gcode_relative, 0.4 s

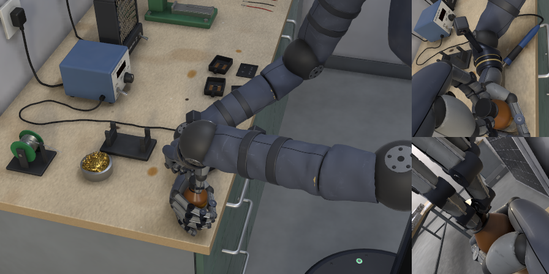R 498 -120 56, -17 98 -14, 98 18 0, 0, tips 15 42 119, 22 50 121, 5 46 121, -13 51 119, -29 78 110. L 504 -167 119, 0 0 -100, 22 98 0, 22, tips 15 -27 125, 24 -64 126, 6 -64 126, -10 -40 66, -21 -39 60. Camera 861 527 941, -36 -65 -67, -87 49 -1

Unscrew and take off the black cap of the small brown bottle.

T2 G91 G1 X-1.0 Y0.1 Z0.6 A0.2 B0.1 C27.5 S5.2
T2 M100 (thumb) 0.6 -6.0 -2.0
T2 M100 (index) -0.4 2.5 -0.8
T2 M100 (middle) 0.2 2.5 -1.4
T2 M100 (ring) 0.1 0.0 -4.7
T2 M100 (little) 0.9 -0.5 -2.9
